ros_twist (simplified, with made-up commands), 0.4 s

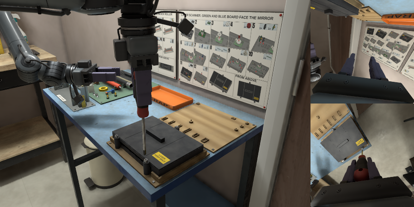R 216 -243 204, 0 1 -100, -41 -91 -1, 32. L 317 54 162, 70 -71 0, 71 70 0, 44. Base. Camera -34 -605 385, 56 72 -41, 78 -63 -3

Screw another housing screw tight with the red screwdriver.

right_twist: {linear: {x: 0.003, y: 0.003, z: -0.018}, angular: {x: -0.01, y: 0.02, z: 0.00}}
right_gripper: {position: 0.000}
left_twist: {linear: {x: 0.000, y: 0.000, z: 0.000}, angular: {x: 0.00, y: 0.00, z: 0.00}}
left_gripper: {position: 0.044}
cmd_vel: {linear: {x: -0.001, y: -0.001}, angular: {z: 0.000}}
